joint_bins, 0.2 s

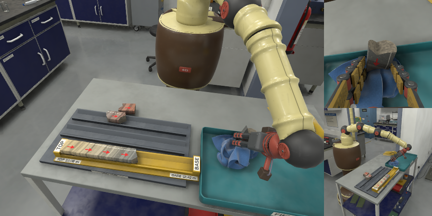R joints -19 76 19 24 7 101 -157, 631 241 37, -65 -10 -75, 4 99 -16, 51. Torso joints 271. Base. Camera 1110 5 583, -74 -9 -67, -15 99 3

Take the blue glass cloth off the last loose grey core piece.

128 127 128 128 128 128 128 119 128 128 128 128
